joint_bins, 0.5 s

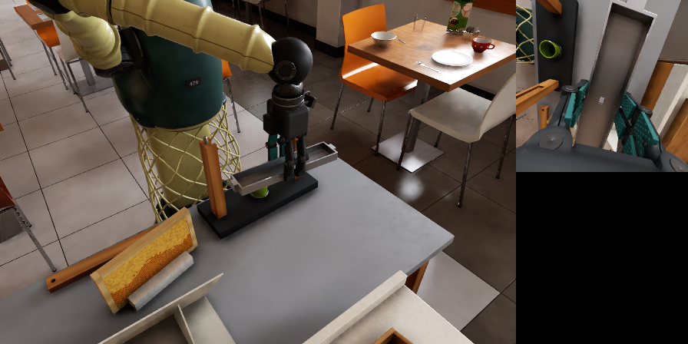R joints 130 16 48 84 131 72 139, 818 -32 297, 2 -4 -100, 100 -3 2, 54. Torso joints 605. Base. Camera 1356 -397 810, -68 37 -64, 51 86 -5

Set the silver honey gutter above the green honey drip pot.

158 135 137 174 134 129 143 78 128 128 128 128
